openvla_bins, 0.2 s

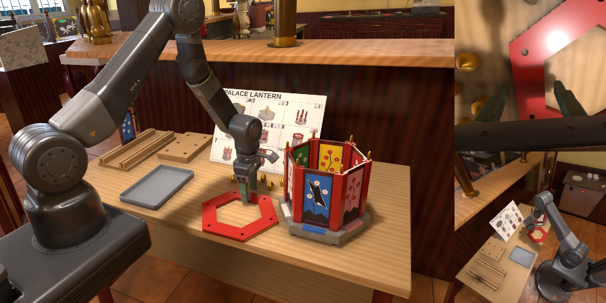R 71 132 1049, 7 90 44, -44 42 -80, 66. Base. Camera 610, -7 -90 -44

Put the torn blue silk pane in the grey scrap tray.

126 101 114 128 128 128 79 128 128 128
